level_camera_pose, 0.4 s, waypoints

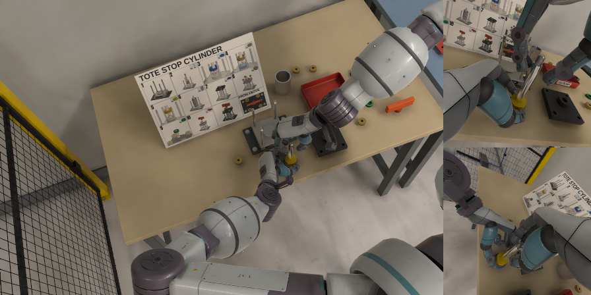R 77 1211 605, 1 100 -1, -97 1 24, 27, tips 21 35 153, 34 82 154, 9 82 155. L 71 1315 603, 64 65 41, 55 0 -84, 22, tips 21 -28 153, 22 -85 155, 9 -56 79. Base. Camera 1350, -11 89 45, 99 12 0
R519803401501600499403501524027t500500500i500500500m500500500 L518829401564565541555500416022t500500500i500500500m500500500 B500500500

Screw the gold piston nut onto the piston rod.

R519803401501600500450500587027i501501501 L517829400564564542554500416006t503476494i503523493m500500501
